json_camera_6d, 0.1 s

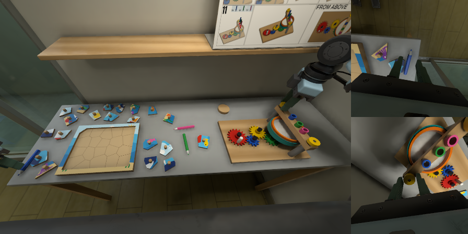R 424 -49 487, 0 60 80, -49 70 -52, 35. L -547 160 421, 0 62 78, -99 -8 6, 35. Base. Head -3 52. Camera 1237, 0 -62 -78
{"right": {"position": [0.424, -0.049, 0.487], "rotation": [0.872, 0.393, -0.293, -0.490, 0.697, -0.524], "gripper": 0.035}, "left": {"position": [-0.547, 0.160, 0.421], "rotation": [-0.102, 0.780, -0.617, -0.995, -0.081, 0.062], "gripper": 0.035}, "base": [0.000, 0.000, 0.000], "head": [-0.050, 0.899]}

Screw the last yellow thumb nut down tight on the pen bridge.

{"right": {"position": [0.424, -0.049, 0.488], "rotation": [0.999, 0.042, -0.026, -0.049, 0.798, -0.601], "gripper": 0.035}, "left": {"position": [-0.547, 0.160, 0.421], "rotation": [-0.102, 0.780, -0.617, -0.995, -0.082, 0.062], "gripper": 0.035}, "base": [0.000, 0.000, 0.000], "head": [-0.052, 0.899]}
